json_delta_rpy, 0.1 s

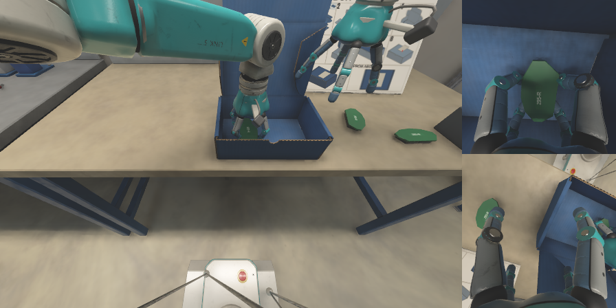R 501 -232 946, 0 0 -100, 41 91 0, 126, tips 0 -73 123, 72 0 123, 0 76 122, -73 0 123. L 477 -48 814, 0 -1 -100, -75 66 -1, 54, tips 0 36 122, 30 0 122, 0 -31 122, -34 0 122. Base. Head 0 50. Camera 152 0 1107, 64 0 -77, 0 -100 0

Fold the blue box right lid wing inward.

{"right": {"position": {"x": 5.9, "y": 4.8, "z": 0.3}, "rotation": {"roll": -0.2, "pitch": 0.1, "yaw": -2.3}}, "left": {"grip": 0.31}}
